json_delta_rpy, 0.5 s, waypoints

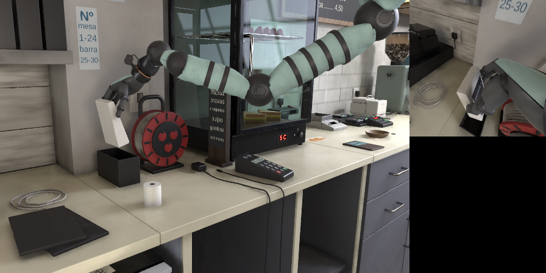R 559 -541 233, 43 5 -90, 13 -99 1, 69, tips 15 9 125, 25 94 127, 5 92 125, -15 90 122, -37 90 108. Base. Camera 1037 479 386, -63 -75 -21, -76 65 1

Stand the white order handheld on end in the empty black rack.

{"arm": {"position": {"x": -11.6, "y": -20.9, "z": -11.1}, "rotation": {"roll": 1.4, "pitch": -6.2, "yaw": -7.2}, "grip": 0.57, "thumb": {"thumb_x": 4.5, "thumb_y": 42.8, "thumb_z": -10.1}, "index": {"index_x": -0.9, "index_y": -16.4, "index_z": 1.3}, "middle": {"middle_x": 0.0, "middle_y": -21.1, "middle_z": -2.3}, "ring": {"ring_x": -0.1, "ring_y": -0.2, "ring_z": 0.0}, "little": {"little_x": -0.2, "little_y": 0.0, "little_z": 0.0}}, "base": {"forward": 0.0, "left": 0.2, "turn_left": 0.0}}
